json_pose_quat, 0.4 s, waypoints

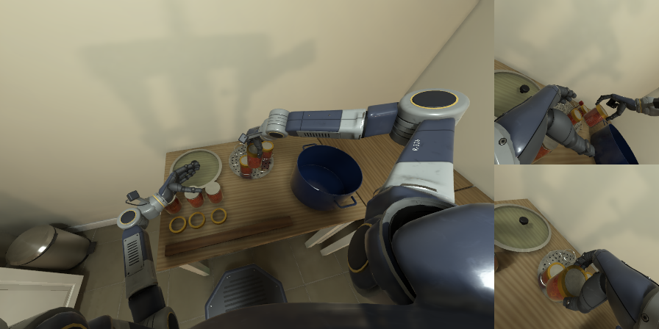R 565 -161 230, -1 -2 -100, 98 21 -1, 63, tips 15 8 125, 24 86 126, 6 87 126, -10 43 56, -22 42 51. L 480 84 229, 3 -100 -6, -100 -3 -1, 96, tips 15 12 123, 21 -106 124, 4 -106 125, -12 -107 121, -28 -103 103. Base. Camera 107 -19 742, 60 -14 -79, -23 -97 0
{"right": {"position": [0.565, -0.161, 0.230], "rotation": [0.003, 0.628, 0.778, -0.010], "gripper": 0.063, "thumb": [0.015, 0.008, 0.125], "index": [0.024, 0.086, 0.126], "middle": [0.006, 0.087, 0.126], "ring": [-0.010, 0.043, 0.056], "little": [-0.022, 0.042, 0.051]}, "left": {"position": [0.480, 0.084, 0.229], "rotation": [0.475, 0.519, -0.509, 0.496], "gripper": 0.096, "thumb": [0.015, 0.012, 0.123], "index": [0.021, -0.106, 0.124], "middle": [0.004, -0.106, 0.125], "ring": [-0.012, -0.107, 0.121], "little": [-0.028, -0.103, 0.103]}, "base": [0.000, 0.000, 0.000]}

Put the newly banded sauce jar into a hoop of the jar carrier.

{"right": {"position": [0.606, -0.218, 0.222], "rotation": [0.006, 0.595, 0.804, -0.010], "gripper": 0.047, "thumb": [0.017, 0.045, 0.117], "index": [0.022, 0.068, 0.123], "middle": [0.006, 0.070, 0.122], "ring": [-0.010, 0.044, 0.055], "little": [-0.021, 0.041, 0.051]}, "left": {"position": [0.480, 0.090, 0.236], "rotation": [0.472, 0.527, -0.509, 0.491], "thumb": [0.016, 0.013, 0.123], "index": [0.021, -0.107, 0.124], "ring": [-0.012, -0.107, 0.122], "little": [-0.028, -0.105, 0.103]}, "base": [0.001, 0.000, 0.000]}
